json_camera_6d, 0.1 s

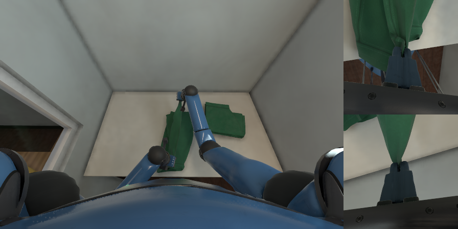R 65 -109 899, -17 6 98, -98 -7 -16, 3. L -9 268 700, 22 46 86, 95 12 -30, 3. Base. Head 0 57. Camera 879, 0 -54 -84
{"right": {"position": [0.065, -0.109, 0.899], "rotation": [-0.061, 0.996, -0.067, -0.984, -0.071, -0.162], "gripper": 0.003}, "left": {"position": [-0.009, 0.268, 0.700], "rotation": [0.241, -0.880, 0.410, 0.945, 0.117, -0.304], "gripper": 0.003}, "base": [0.000, 0.000, 0.000], "head": [-0.001, 0.999]}

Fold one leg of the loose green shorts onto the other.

{"right": {"position": [0.035, -0.120, 0.883], "rotation": [-0.040, 0.998, -0.049, -0.988, -0.047, -0.146], "gripper": 0.006}, "left": {"position": [-0.030, 0.261, 0.690], "rotation": [0.149, -0.883, 0.445, 0.968, 0.037, -0.250], "gripper": 0.002}, "base": [0.000, 0.000, 0.000], "head": [-0.002, 0.999]}
